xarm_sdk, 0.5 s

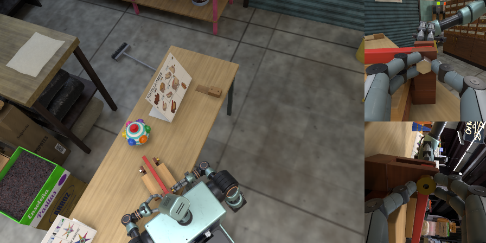R 319 -54 102, 5 100 0, -20 1 98, 25, tips 0 -21 145, 12 21 146, -12 21 146. L 321 48 105, -4 -100 0, -99 4 -9, 14, tips 0 16 145, 12 -14 146, -12 -16 145. Base. Camera -167 3 1845, 43 -19 -88, -59 -80 -11
right.set_servo_cartesian([319.0, -54.1, 102.4, 89.9, 11.4, 177.3])
right.set_gripper_position(169)
right.move_thumb(0.0, -21.5, 145.2)
right.move_index(11.5, 20.6, 146.2)
right.move_middle(-11.5, 20.7, 146.2)
left.set_servo_cartesian([320.7, 48.4, 104.5, -90.3, -84.8, 177.8])
left.set_gripper_position(92)
left.move_thumb(0.0, 15.9, 144.7)
left.move_index(11.5, -13.8, 145.7)
left.move_middle(-11.5, -15.7, 145.4)
base.move(0.0, 0.0, 0.0)

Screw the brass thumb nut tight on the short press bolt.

right.set_servo_cartesian([316.7, -53.5, 102.6, 90.1, -26.9, 177.4])
right.set_gripper_position(38)
right.move_thumb(0.0, -3.6, 138.3)
right.move_index(11.5, 7.6, 142.2)
right.move_middle(-11.5, 7.8, 142.3)
left.set_servo_cartesian([321.2, 50.1, 103.7, -89.8, -47.1, 177.4])
left.set_gripper_position(2)
left.move_thumb(0.0, -8.1, 133.0)
left.move_index(11.5, 3.2, 138.6)
left.move_middle(-11.5, 5.7, 135.7)
base.move(0.0, -0.2, 0.0)
